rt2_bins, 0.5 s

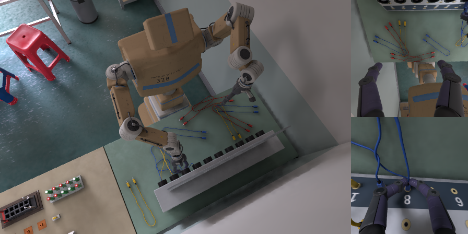R 564 -168 846, 49 2 -87, -4 100 0, 0, tips 0 -11 145, 0 5 146. L 395 194 1195, 0 0 -100, 2 -100 0, 126, tips 0 72 146, 0 -71 147. Base. Camera 663 -278 2144, -31 16 -94, 45 89 1

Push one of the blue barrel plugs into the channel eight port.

0 120 128 137 128 128 128 193 128 101 139 128 168 147 138 131 102 126 139 194 74 128 120 128 128 141 128 128 128 128
